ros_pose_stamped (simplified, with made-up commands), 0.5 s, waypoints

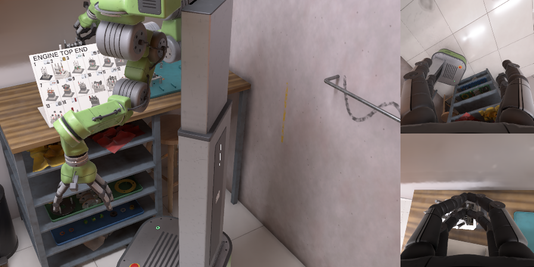R 643 -444 1036, 60 -20 -78, -54 -81 -21, 0, tips 18 -4 145, 18 5 145, -18 5 145, -18 -8 146. L 96 468 924, 0 0 -100, 93 37 0, 126, tips 18 74 147, 18 -74 147, -18 -74 147, -18 74 147. Base. Camera -506 1272 1782, 26 -80 -54, -95 -32 2
right_pose: {position: {x: 0.6433, y: -0.4437, z: 1.0357}, orientation: {x: -0.892, y: 0.306, z: -0.333, w: 0.003}}
right_gripper: {position: 0.0000}
right_thumb: {thumb_x: 0.0184, thumb_y: -0.0043, thumb_z: 0.1451}
right_index: {index_x: 0.0184, index_y: 0.0048, index_z: 0.1454}
right_middle: {middle_x: -0.0184, middle_y: 0.0054, middle_z: 0.1449}
right_ring: {ring_x: -0.0184, ring_y: -0.0078, ring_z: 0.1465}
left_pose: {position: {x: 0.0962, y: 0.4684, z: 0.9241}, orientation: {x: 0.560, y: 0.828, z: 0.000, w: 0.001}}
left_gripper: {position: 0.1261}
left_thumb: {thumb_x: 0.0184, thumb_y: 0.0740, thumb_z: 0.1466}
left_index: {index_x: 0.0184, index_y: -0.0741, index_z: 0.1465}
left_middle: {middle_x: -0.0184, middle_y: -0.0741, middle_z: 0.1465}
left_ring: {ring_x: -0.0184, ring_y: 0.0741, ring_z: 0.1465}
base: {forward: 0.0000, left: 0.0000, turn_left: 0.000}

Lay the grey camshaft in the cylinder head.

right_pose: {position: {x: 0.6428, y: -0.4432, z: 1.0337}, orientation: {x: -0.893, y: 0.304, z: -0.332, w: 0.004}}
right_gripper: {position: 0.0008}
right_thumb: {thumb_x: 0.0184, thumb_y: 0.0211, thumb_z: 0.1277}
right_index: {index_x: 0.0184, index_y: -0.0312, index_z: 0.1184}
right_middle: {middle_x: -0.0184, middle_y: -0.0304, middle_z: 0.1189}
right_ring: {ring_x: -0.0184, ring_y: 0.0316, ring_z: 0.1172}
left_pose: {position: {x: 0.0953, y: 0.4676, z: 0.9247}, orientation: {x: 0.560, y: 0.828, z: 0.000, w: 0.001}}
base: {forward: 0.0003, left: 0.0003, turn_left: -0.001}
